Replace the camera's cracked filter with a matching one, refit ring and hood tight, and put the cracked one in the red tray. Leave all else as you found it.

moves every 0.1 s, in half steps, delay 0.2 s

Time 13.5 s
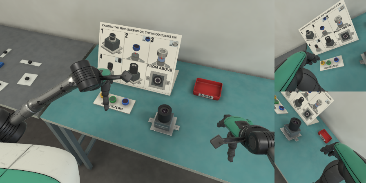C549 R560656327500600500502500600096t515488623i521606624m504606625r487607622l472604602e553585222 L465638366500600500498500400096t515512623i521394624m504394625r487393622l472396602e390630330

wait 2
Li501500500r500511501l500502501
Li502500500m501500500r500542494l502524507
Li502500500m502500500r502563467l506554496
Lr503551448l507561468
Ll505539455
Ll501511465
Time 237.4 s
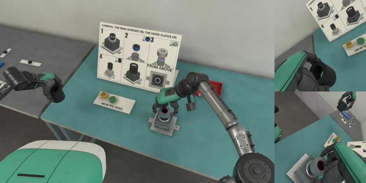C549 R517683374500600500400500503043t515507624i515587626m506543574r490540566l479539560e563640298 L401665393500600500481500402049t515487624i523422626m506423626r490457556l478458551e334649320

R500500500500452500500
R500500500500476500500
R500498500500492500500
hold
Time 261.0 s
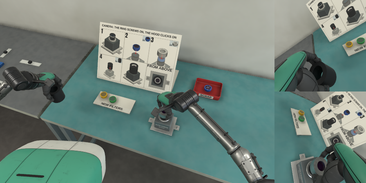C549 R516683375499600500473500596026t515518624i516575625m507545563r490543556l478542551e569644280 L401665393500600500481500402049t515487624i524422625m506423626r490457556l478458551e334649320

R504504498498570498500
R504504496498570498500
R504504496498570498500
R504506496498570498500
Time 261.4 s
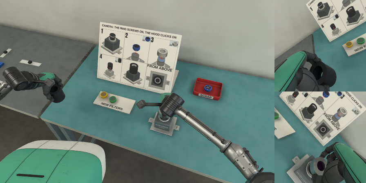C549 R516683375499600500520500598026t516518624i516575625m507545563r490543556l478542551e565633284 L401665393500600500481500402049t515487624i524422625m506423626r490457556l478458551e334649320

R502506496498570498500
R502504496498570498500
R502504496498570500500
R502504496498570500500
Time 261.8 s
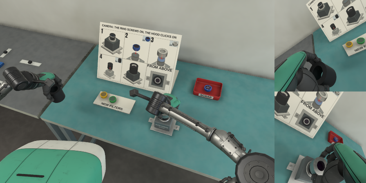C549 R517683375500600501563500578026t517519624i516575625m507545563r490543556l478542551e556621292 L401665393500600500481500402049t515487624i524422625m506423626r490457556l478458551e334649320

R502504496498570498500
R501504494498570498500
R501504494498570500500
R501504494496570500500
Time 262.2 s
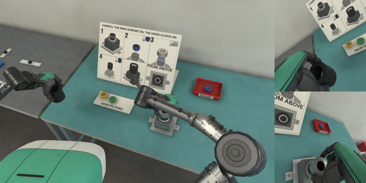C549 R517683375500600501592500540027t517518624i516575625m507545563r490543556l478542551e546614301 L401665393500600500481500402049t515487624i524422625m506423626r490457556l478458551e334649320

R502504496496560500500
R500504496498546498500
R500504496498528500500t498520496 Lt505458487
R500504496498514500500
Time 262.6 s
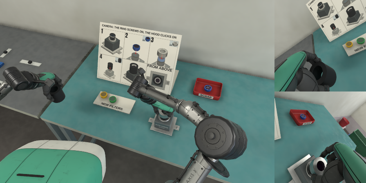C549 R517683375500600501600500498027t517518624i516575625m507545563r490543556l478542551e538612309 L401665394500600500481500402049t515487624i524422625m506423626r490457556l478458551e334649320

hold
R499504494
hold
R500498500500500500500t500514497i501485497
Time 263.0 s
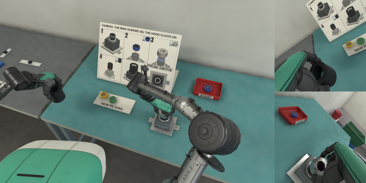C549 R517683375500600501599500488027t516518624i516575625m507545563r490543556l478542551e537612310 L401665393500600500481500402049t516487624i524422625m506424626r490457556l478458551e334649320

Rt500503500i500496500
R500500498t500499500i500501500
Rt500499500i500502500
Rt500499500i500502500
Rt500498500i500502500
Rt500493500i500506500m500499503r500499502l500499501
Rt499491500i499509500m500499506r500500504l500500503
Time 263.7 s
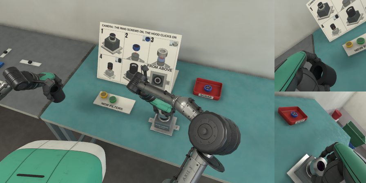C549 R517683375500600501599500488031t516515624i516578626m507545563r490543556l478542551e537612309 L401665393500600500481500402049t516487624i524422625m506424626r490457556l478458551e334649320

Rt499493500i499507500m500500507r500499505l500499503
Rm500500506r500497505l501498506
Rm500500505r500497504
Rm500500504r500498503l500500503
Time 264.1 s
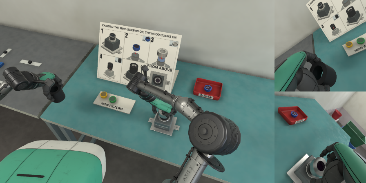C549 R517683375500600501599500488043t515507625i515586626m507544570r490541561l478540555e537612310 L401665393500600500481500402049t516487624i524422625m506424626r490457556l478458551e334649320

R500500500498494500500r500500502l500500502
R500502498498480500500r500500502e524516496
R500502496498460500500r500501502
R500502496500438500500e549520467
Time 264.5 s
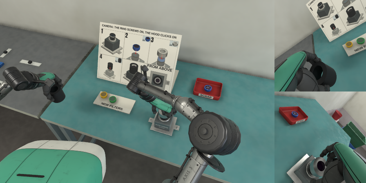C549 R517684375500600500600500494044t515506624i515586626m507544574r490540565l479540559e539613309 L401665393500600500481500402049t516487624i524422625m506424626r490457556l478458551e334649320

R500498496500422500500
R502498498500416500500
R502498498500416500500
R502500498500414500500 Lt503458487m500519493
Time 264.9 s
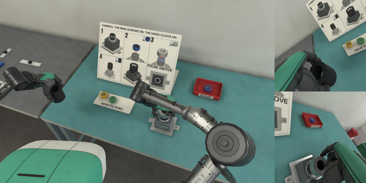C549 R517684375500600500591500542044t515506624i515586626m507544574r490540566l479539559e549617301 L401665393500600500481500402049t516487624i524422625m506424626r490457556l478458551e334649320

R500500498502414500500
R500498500502414500500
R500498498500414500500
R500500498500414500500
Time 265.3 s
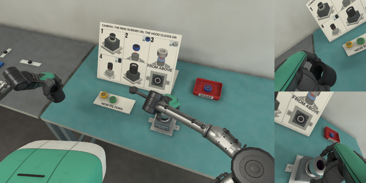C549 R517684375500600500552500585044t515506624i515586626m507544574r490540566l479539559e561628289 L401665393500600500481500402049t516487624i524422625m507424625r490457556l478458551e334649320

R498500500500414502500
R500502500500414502500
R500500500500414500500
R500500500500414500500
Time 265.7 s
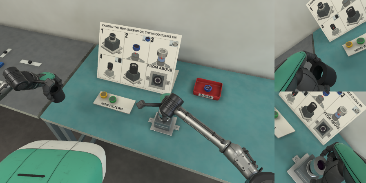C549 R517684374500600500495500600044t515506624i515586626m507544574r490540566l479539559e569642281 L401665393500600500481500402049t516487624i524422625m507424625r490457556l478458551e334649320

R502500500500414500500
R502500500500414500500
R502498500500414500500
R500498500500414500500
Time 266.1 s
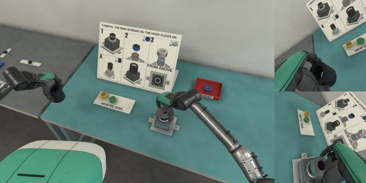C549 R517684374500600500440501580044t515506624i515586626m507544574r490540566l479539559e569645282 L401665393500600500481500402049t516487624i524422625m507424625r490457556l478458551e334649320

R500498500500414502500
R500500500500412500500
R500500500500412500500
R498500500500414500500
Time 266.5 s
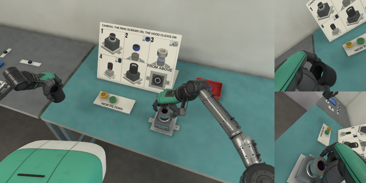C549 R517684374500600500405500532044t515506624i515586626m507544574r490540566l479539559e566639291 L401665393500600500481500402049t516487624i524422625m507424625r490457556l478458551e334649320

R500498500500418500500
R500498500500434500500
R500500498500454500500
R500500498500476500500
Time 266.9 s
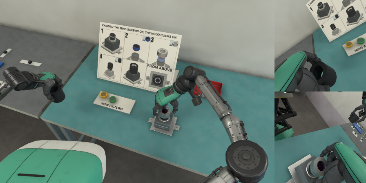C549 R517683375500600500402500478044t515506624i515586626m507544574r490540566l479539559e559635303 L401665393500600500481500402049t516487624i524422625m507424625r490457556l478458551e334649320

hold
Lt502458487
hold
hold
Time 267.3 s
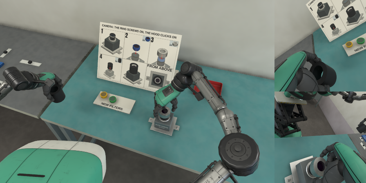C549 R517683374500600500405500468044t515506624i515586626m507544574r490540566l479539559e557635306 L401665393500600500481500402049t516487624i524422625m507424625r490457556l478458551e334649320

hold
Rt500503500i500497500
Rt500504500i500496500
Rt500504500i500496500
Rt500504500i500496500
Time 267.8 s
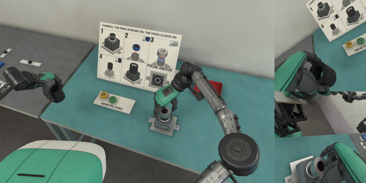C549 R517683375500600500405500468039t515509624i515583626m507544574r490540566l479539559e557635306 L401665393500600500481500402049t515487624i524422625m507423625r490457556l478458551e334649320

Rt500504500i500496500
Ri500495500
Rt500503500i500495500
Rt500504500i500495500
Rt500504500i500499500
Rt500504500
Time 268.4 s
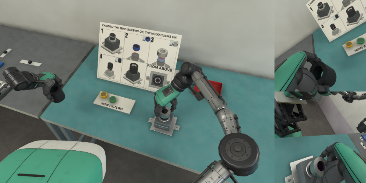C549 R517683374500600500405500468030t515515624i515577626m507544574r490540566l479539559e557635306 L401665393500600500481500402049t515487624i524422625m507423625r490457556l478458551e334649320

Rt500501500i500496500
Rt501507499i501489498m500500499r500500498l500500499
Rt501513498i502484497m500500497r500500497l500500497
Rt501515497i502482496l501500497 Lt505458487
Rt501516497m500500497r500500497
Rm500500497r500500497l501501498
Rm500500497l500500498
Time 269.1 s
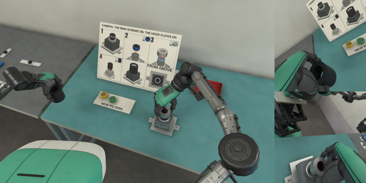C549 R517684375500600500405500468027t515517624i515575625m507544571r490540563l479539556e557635306 L401665393500600500481500402049t515487624i524422625m507424625r490457556l478458551e334649320

Rm500500497r500500497l500500498
Rm500500497l500500498
Rm500500497r500501497l500501498
R502498498500506500500
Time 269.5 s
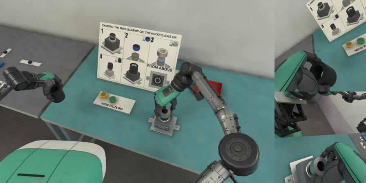C549 R517684375500600500405500468027t515518624i515575625m507544567r491540560l479540554e557635306 L401665393500600500481500402049t516487624i524422625m507424625r490457556l478458551e334649320

R502498500500514500500m500500497r499501498l500501498
R500498500500526500500
R500498500500536500500
R500498498500544500500m500501499r500501499l500501499
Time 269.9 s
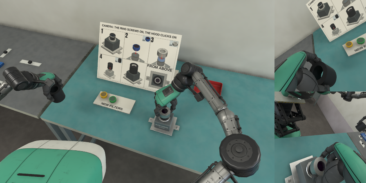C549 R517684375500600500403500474027t515518624i515575625m507544564r490541557l479541552e558635304 L401665393500600500481500402049t516487624i524422625m507424625r490457556l478458551e334649320

R500500498500546500500
R500500498500546500500
R502498500500544500500
R502500500500544500500
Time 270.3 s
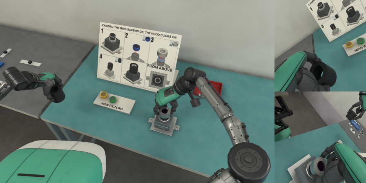C549 R517684374500600500400500503027t514518624i515575625m507545562r490542556l478542551e563637297 L401665393500600500481500402049t516487624i524422625m507424625r490457556l478458551e334649320

R500500500500544500500
R500500498502546500500
R502498498502546500500
R502498498500544500500
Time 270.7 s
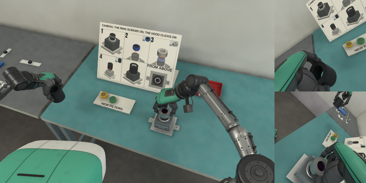C549 R516684375500600499406500533027t514518624i515575625m507545562r490542556l478542551e566639290 L401665393500600500481500402049t516487624i524422625m507424625r490457556l478458551e334649320

R502500498500544500500e513524474
R502498498500544500500
R502498498500544500500
R502498498500544500500
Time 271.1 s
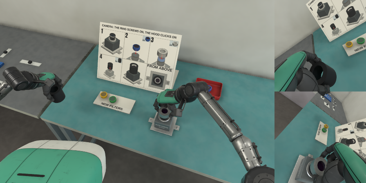C549 R516684375500600500421500561027t514518624i515576625m507545562r490542556l478542551e569643284 L401665394500600500481500402049t516487624i524422625m507424625r490457556l478458551e334649320

R502498498500546500500
R502498498500546500500
R502498498500546498500
R502498498500544498500t503514498r500501500
